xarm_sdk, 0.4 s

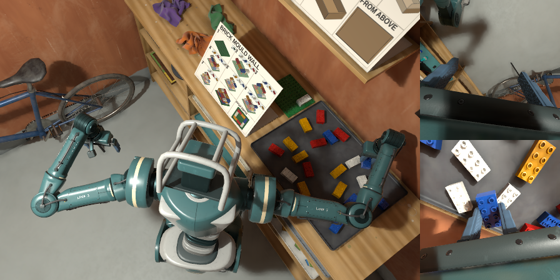R 299 -653 72, 1 0 -100, 12 99 0, 31. L 200 424 117, 0 0 -100, 0 100 0, 110. Base. Camera -269 -72 1320, 42 5 -91, 13 -99 0
right.set_servo_cartesian([298.6, -652.6, 72.2, -179.8, 0.7, 173.0])
right.set_gripper_position(237)
left.set_servo_cartesian([200.1, 423.6, 117.4, 180.0, 0.2, 179.9])
left.set_gripper_position(850)
base.move(0.0, 0.0, 0.0)

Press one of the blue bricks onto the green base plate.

right.set_servo_cartesian([367.9, -571.3, 72.4, -180.9, 0.5, 160.9])
right.set_gripper_position(175)
left.set_servo_cartesian([200.2, 423.6, 117.5, 180.0, 0.2, 180.0])
